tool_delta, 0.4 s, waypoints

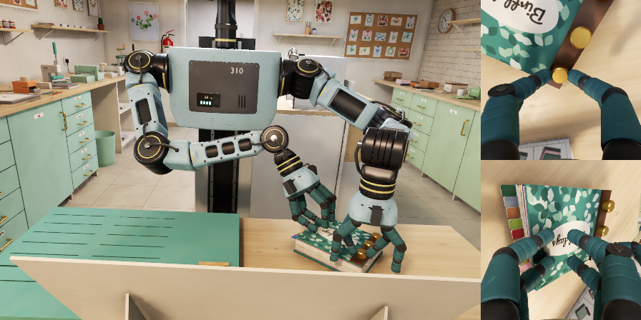R 206 382 672, 51 76 -39, 61 -64 -46, 14, tips 19 -15 131, 19 15 131, -19 15 131, -19 -15 131. L 259 381 547, 0 100 -1, 97 0 -24, 16, tips 18 15 132, 19 -17 131, -19 -56 131, -19 56 131. Base. Camera 441, 1 33 94, 100 -4 0

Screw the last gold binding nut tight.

R498493509501499500513t500487504i500500500m500499500r500480504 L505488501501500586485t500495498i500506498m500500500r500500500 B500500500
